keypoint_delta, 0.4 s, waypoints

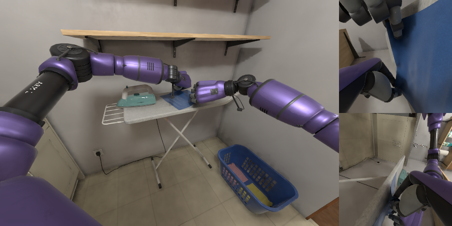R 178 335 780, -31 43 85, -94 1 -35, 0, tips 27 69 215, 29 94 218, 12 79 110, -18 75 98, -39 73 89. L 71 333 987, -28 56 78, -94 1 -35, 0, tips 26 -67 218, 29 -91 220, 11 -79 110, -18 -75 98, -39 -73 89. Camera 1257, 0 51 86, 100 1 0

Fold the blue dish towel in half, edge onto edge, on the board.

R496467498508497502508501502t502522492i504476490m500500500r500501499l501500500 L512468504510499505510496505t503467488i506533487m500500500r500500500l501500500
